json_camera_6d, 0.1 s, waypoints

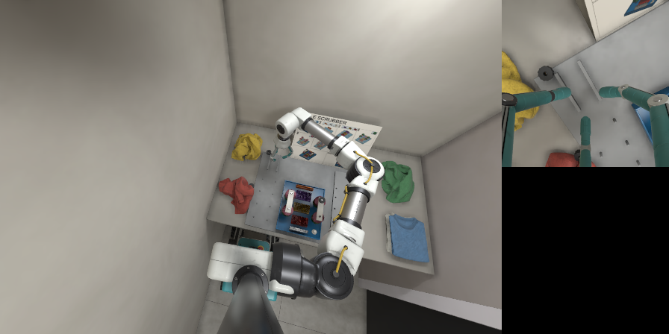R 155 -62 1124, 0 41 91, 29 87 -40, 46, tips 0 -30 199, 25 14 200, -25 15 200. Base. Camera 1905, 0 -40 -92
{"arm": {"position": [0.155, -0.062, 1.124], "rotation": [0.958, -0.264, 0.115, 0.288, 0.872, -0.396], "gripper": 0.046, "thumb": [0.000, -0.030, 0.199], "index": [0.025, 0.014, 0.200], "middle": [-0.025, 0.015, 0.200]}, "base": [0.000, 0.000, 0.000]}

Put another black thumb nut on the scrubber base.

{"arm": {"position": [0.124, -0.091, 1.170], "rotation": [0.948, -0.293, 0.125, 0.319, 0.867, -0.383], "gripper": 0.046, "thumb": [0.000, -0.030, 0.199], "index": [0.025, 0.014, 0.200], "middle": [-0.025, 0.015, 0.200]}, "base": [0.000, 0.000, 0.000]}
